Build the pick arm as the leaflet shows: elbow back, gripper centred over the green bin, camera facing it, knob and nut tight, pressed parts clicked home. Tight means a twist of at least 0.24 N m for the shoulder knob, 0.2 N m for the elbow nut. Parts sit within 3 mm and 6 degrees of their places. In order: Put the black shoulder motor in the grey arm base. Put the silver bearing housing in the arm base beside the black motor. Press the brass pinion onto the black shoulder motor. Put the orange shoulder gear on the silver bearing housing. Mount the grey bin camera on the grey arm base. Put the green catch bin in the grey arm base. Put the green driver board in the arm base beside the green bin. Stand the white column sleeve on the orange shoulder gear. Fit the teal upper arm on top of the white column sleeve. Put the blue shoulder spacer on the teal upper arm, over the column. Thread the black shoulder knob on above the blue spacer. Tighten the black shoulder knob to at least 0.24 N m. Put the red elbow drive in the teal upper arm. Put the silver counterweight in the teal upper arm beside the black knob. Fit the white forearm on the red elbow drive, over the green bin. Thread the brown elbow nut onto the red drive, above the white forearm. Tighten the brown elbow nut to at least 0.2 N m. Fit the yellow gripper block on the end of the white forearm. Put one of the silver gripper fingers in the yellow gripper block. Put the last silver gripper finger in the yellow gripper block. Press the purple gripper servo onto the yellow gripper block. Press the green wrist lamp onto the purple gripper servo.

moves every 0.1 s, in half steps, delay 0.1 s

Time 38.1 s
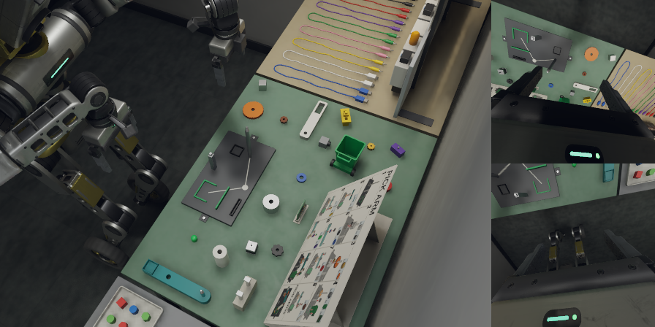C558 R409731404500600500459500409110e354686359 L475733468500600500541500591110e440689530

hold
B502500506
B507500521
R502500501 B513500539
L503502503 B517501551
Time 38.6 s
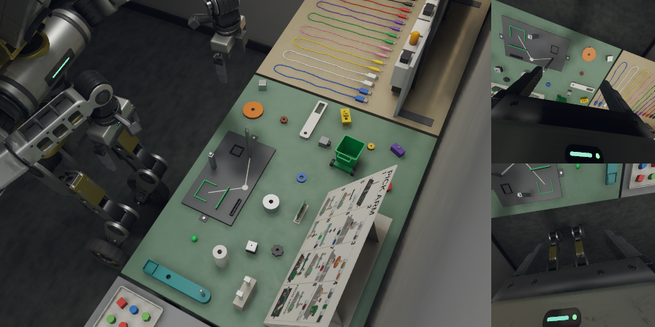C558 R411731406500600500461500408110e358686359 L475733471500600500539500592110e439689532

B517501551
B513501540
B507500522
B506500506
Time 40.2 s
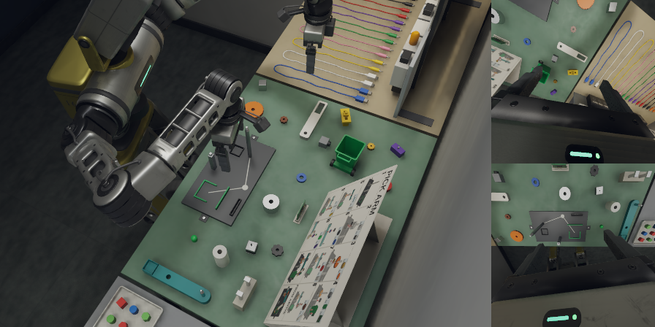C558 R478731402500600500475500403110e430686348 L531733477499600500525500597110e485689532

B504500482
R498500499 B509500463
L502502495 B515499447
R502502495 B519499440
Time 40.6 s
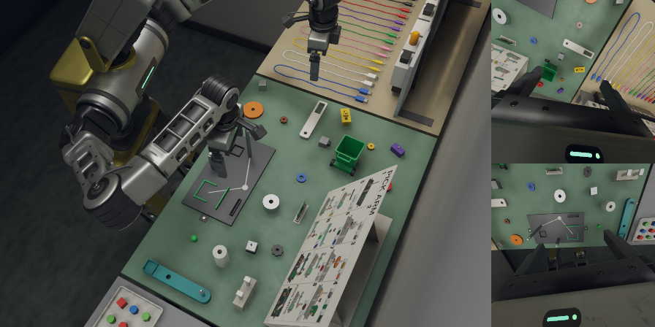C558 R475731396500600500468500405110e427686346 L534733466500600500532500595110e491689526

B519499441
B515500450
B510500466
L498498504 B504500485
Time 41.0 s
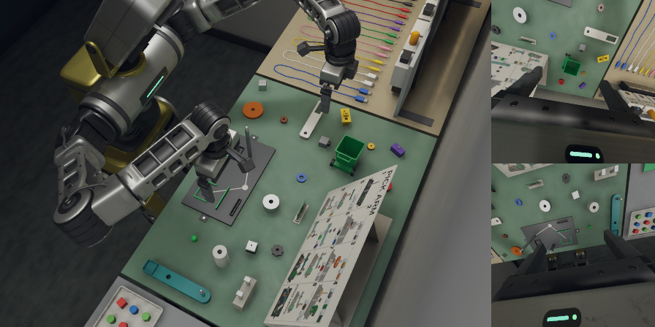C558 R471731381500600500453500412110e414687339 L541733440500600500547500588110e508689506

R500500504 L500498504
hold
hold
R501500498
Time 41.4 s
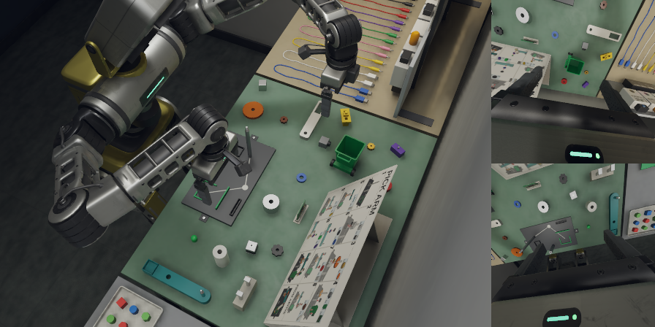C558 R470731380500600500452500412110e412687338 L541733439500600500548500588110e510689503

hold
hold
R494504499502506505500 L490506489501492503500
R485508500507512510494 L479514478504484506493
R477512498509516515500 L469524467506474511500
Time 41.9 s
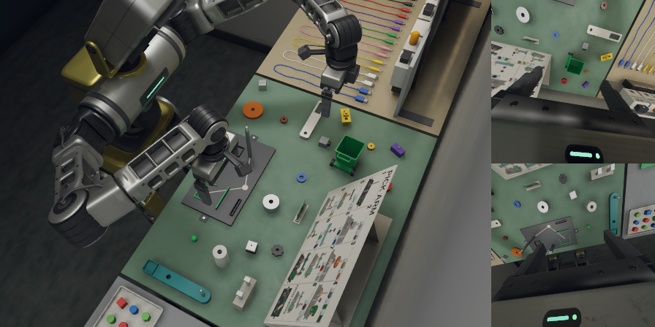C558 R470731380499600501451500413110e412687338 L540733438499600500546500589110e510689503

R472514499512520518493 L461528459505468513496
R470514500515524520500 L457530453504466515500
R469514502515526520496 L455530452504464517495
R469516502515526520500 L454530451502464516500
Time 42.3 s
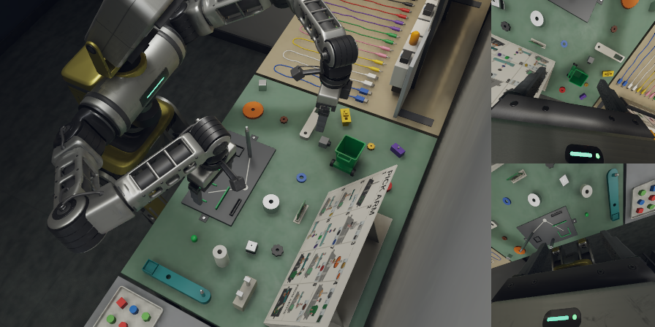C558 R464734380487599510439500421099e411689336 L532739430490599503526500597099e511691495

R469516502518524519495 L455530452502464516496
R469514502519524517500 L454530449502464516500
R469514502519524517495 L455530448499464517496e499512471
R471514502520524515500 L455530448497464516500
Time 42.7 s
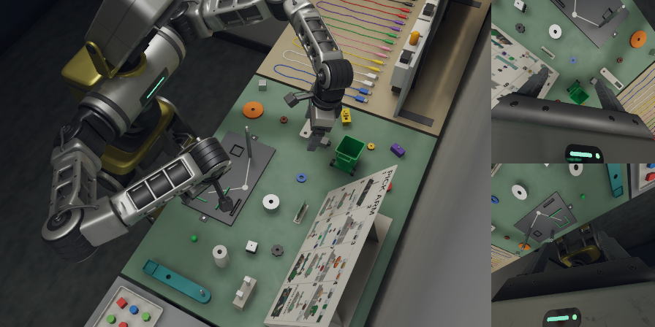C558 R458737380478595524427500432090e406694333 L524744421479598501503500600090e511695487

R472514503521526516496 L456530450497464516495
R473514501522526514500e460520487 L457530448495466515500
R473514501522524514495 L458530447494464515496
R472516503521524511500 L455528448494464515500
